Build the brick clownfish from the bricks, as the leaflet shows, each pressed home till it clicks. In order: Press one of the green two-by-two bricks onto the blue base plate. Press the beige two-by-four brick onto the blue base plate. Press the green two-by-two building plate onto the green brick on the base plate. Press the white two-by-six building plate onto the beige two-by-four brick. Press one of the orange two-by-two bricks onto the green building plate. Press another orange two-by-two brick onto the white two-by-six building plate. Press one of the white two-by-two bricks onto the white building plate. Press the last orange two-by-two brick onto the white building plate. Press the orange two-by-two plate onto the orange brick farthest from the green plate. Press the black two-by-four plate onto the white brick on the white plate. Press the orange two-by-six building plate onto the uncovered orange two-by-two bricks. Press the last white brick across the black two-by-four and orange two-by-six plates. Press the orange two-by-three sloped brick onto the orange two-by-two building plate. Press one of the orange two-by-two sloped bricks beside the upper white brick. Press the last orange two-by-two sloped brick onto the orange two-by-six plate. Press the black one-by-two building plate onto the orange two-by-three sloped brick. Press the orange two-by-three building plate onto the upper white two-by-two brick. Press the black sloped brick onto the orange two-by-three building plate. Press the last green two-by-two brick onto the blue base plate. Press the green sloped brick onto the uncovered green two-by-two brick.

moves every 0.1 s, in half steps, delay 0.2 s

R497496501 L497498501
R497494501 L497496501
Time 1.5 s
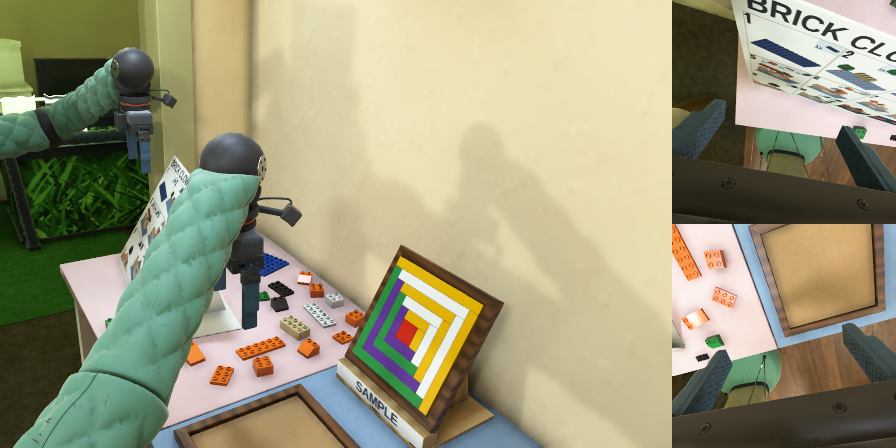C522 R473611436499600500552500415110e442608326 L395600570500600501552501414110e307599642

R497490501e506498509 L497490501e506498499
R497484501e505490508 L497484501e506490499
R497476501e505484508 L497476501e504482498
R496468500e505476508 L496468500e504476498
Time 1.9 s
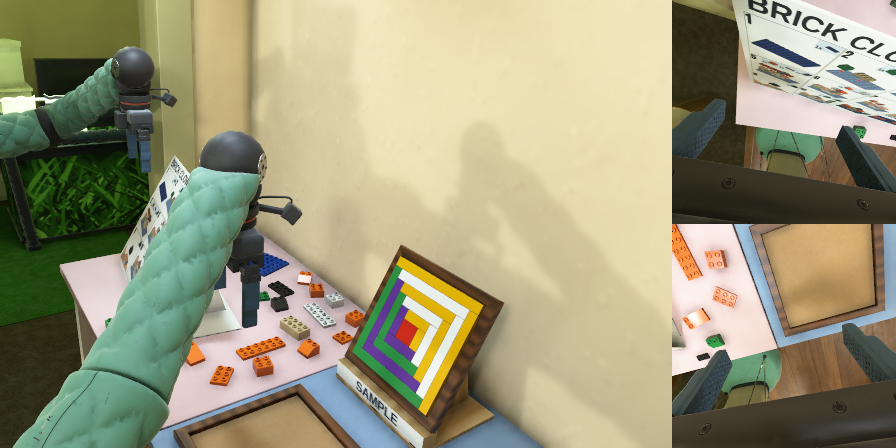C522 R473610436499600500552500415110e442608326 L395599570500600501552501414110e307599642

R496462500e505470508 L496462500e506470499
R497454501e506464509 L497458501e506464499
R497448501e507462511 L497450501e506458499
R497442501e509458513 L497444501e508454498
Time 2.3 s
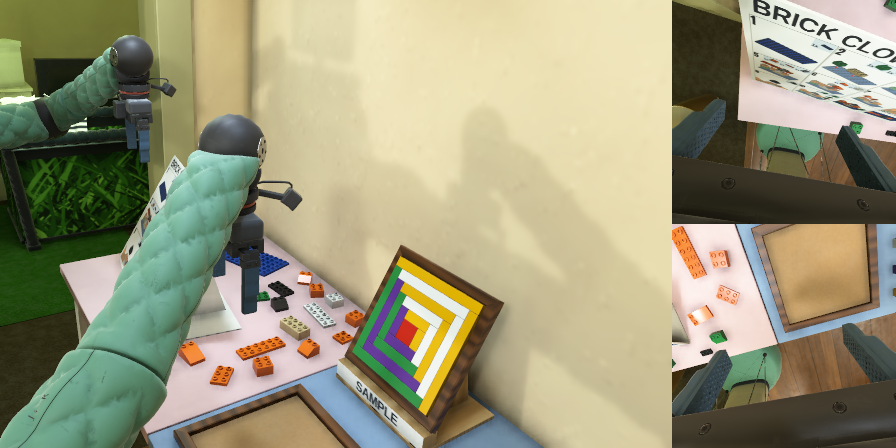C522 R473603436499600500552500415110e442602326 L395593570500600501552501414110e307593642

R497444501e509460513 L497444501e508456498
R497446501e507462511 L497448501e508458498
R497448501e506458509 L497448501e507458497
R497452501e506460509 L497454501e506460499
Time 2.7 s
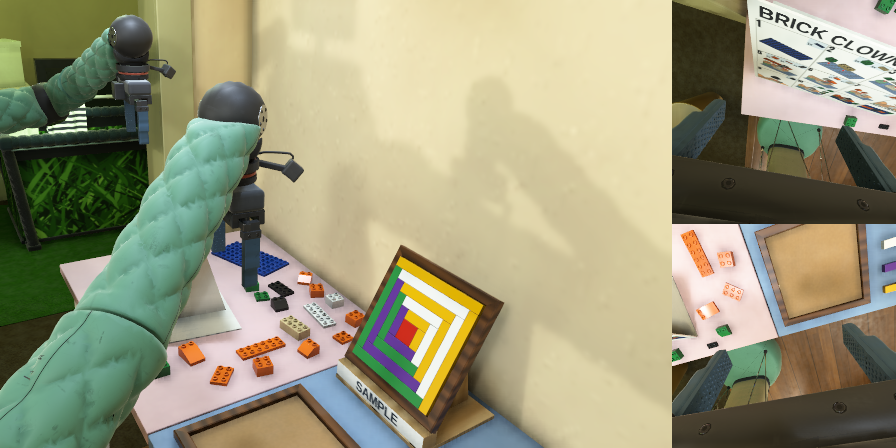C522 R473593436499600500552500415110e442593327 L395582570500600501552501414110e308583642

R497456501e506466509 L497458501e506464499
R497458501e506468509 L497460501e506466499
R497458501e505468510 L497458501e506466499
R497456501e506464509 L496456500e506464499
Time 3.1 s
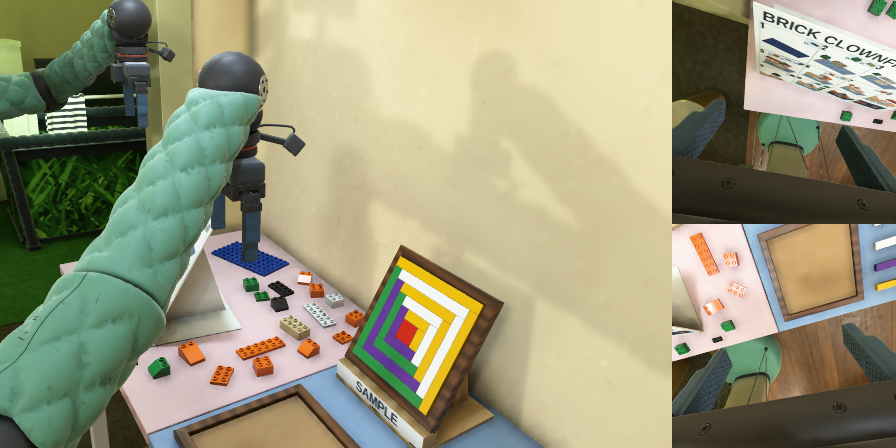C522 R473584436499600500552500415110e443584327 L395573570500600501552501414110e308574642

R496456502e505466510 L496458500e506466499
R496456500e505466510 L496458500e506466499
R496452500e505462510 L497452501e506460499
R497446501e506456509 L497446501e506454499
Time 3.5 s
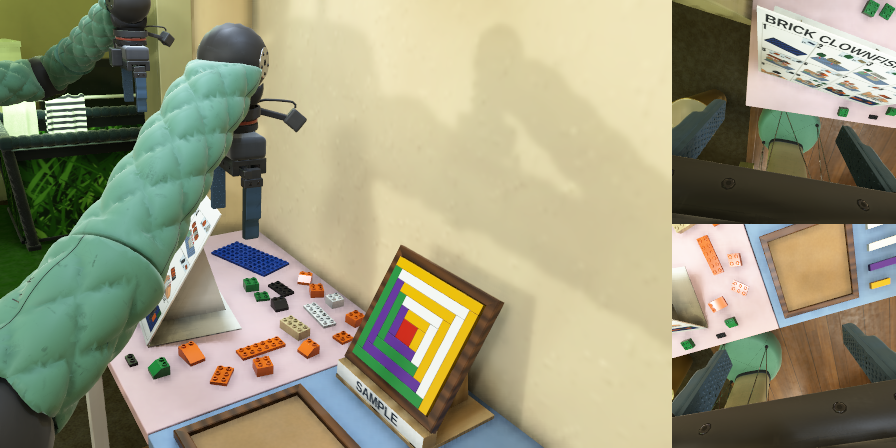C522 R473575436499600500552500415110e443575327 L395565570500600501552501414110e308566642

R497452501e506458509 L497452501e506458499
R497452501e508462510 L496454502e504462498
R497458501e507468511 L496460502e506468499
R496454502e507466511 L497456501e506464499
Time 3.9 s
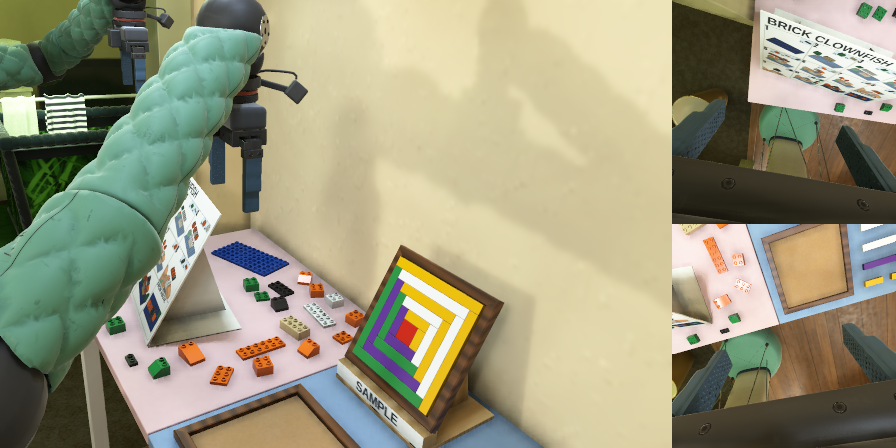C522 R473566436499600500552500415110e442566327 L395555570500600501552501414110e308556642

R496450502e507460511 L497452501e507458497
R496450500e506458509 L496450500e506456499
R496458500e506464509 L496458500e506464499
R496464500e506472509 L496464500e507472497
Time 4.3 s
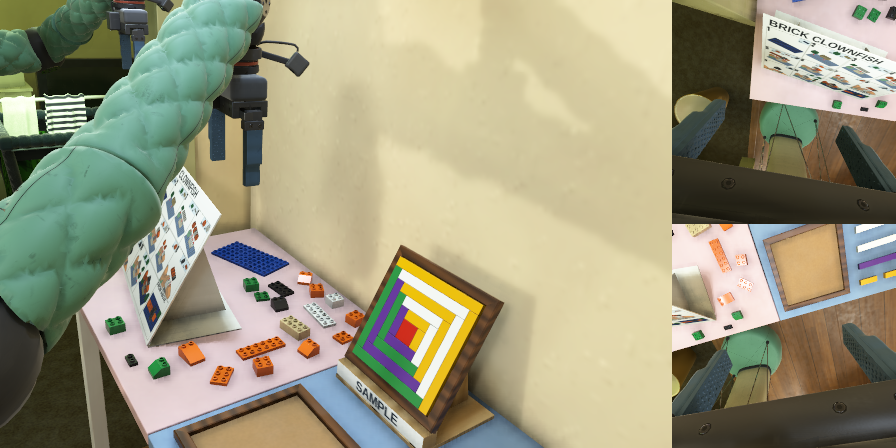C522 R473558436499600500552500415110e443557327 L395548570500600501552501414110e308547642

R497460501e507472511 L497462501e507472497
R497454501e507464511 L497456501e506464499
R497450501e507460511 L497452501e506458499
R496448500e507458511 L496448500e506456499
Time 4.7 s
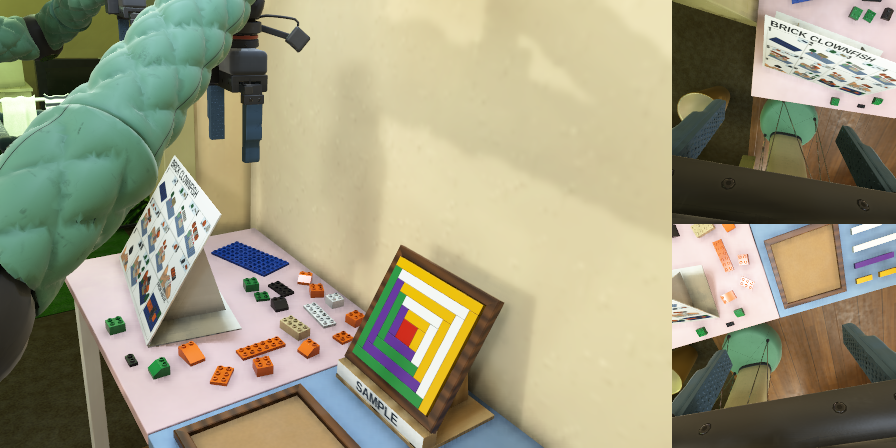C522 R473549436499600500552500415110e442549326 L395539570500600501552501414110e308540642

R496448500e507458511 L496448500e506456499
R496448502e507458511 L496450500e506458499
R496448502e509458513 L496450502e506458499
R497450501e509460513 L496452502e507458497
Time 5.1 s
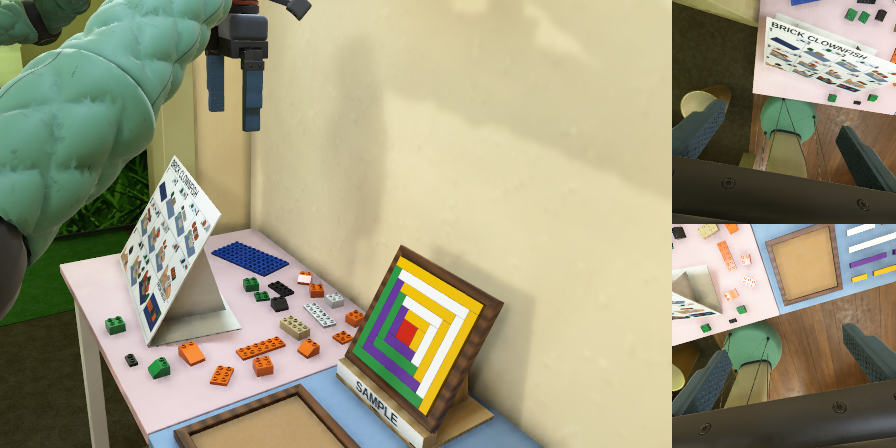C522 R473539436499600500552500415110e442540326 L395529570500600501552501414110e308530642

R497452501e507462511 L497454501e507460497
R497452501e507460511 L497452501e508460498
R496450500e507458511 L497450501e507458497
R496450500e507458511 L496450500e506458499
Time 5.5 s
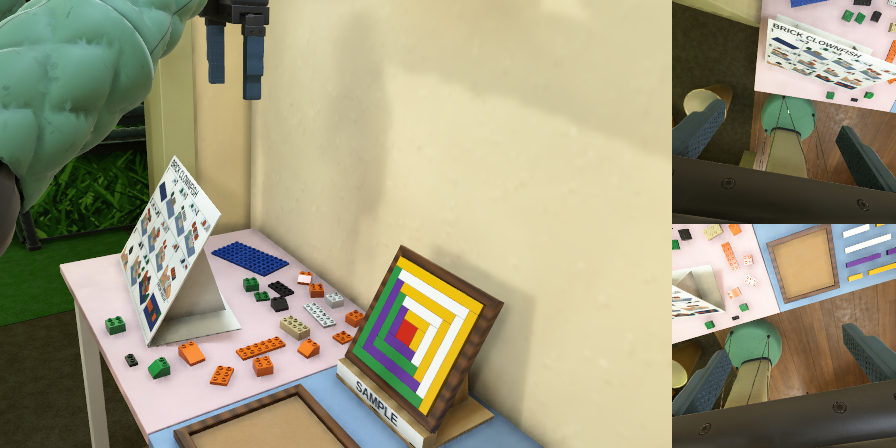C522 R473530436499600500552500415110e442530326 L395520570500600501552501414110e308520642

R496452500e507460511 L496452500e506458499
R496458502e506460509 L494458501e504462498
R496464502e506466509 L496466502e504468498
R497472501e508478510 L497474501e505480496
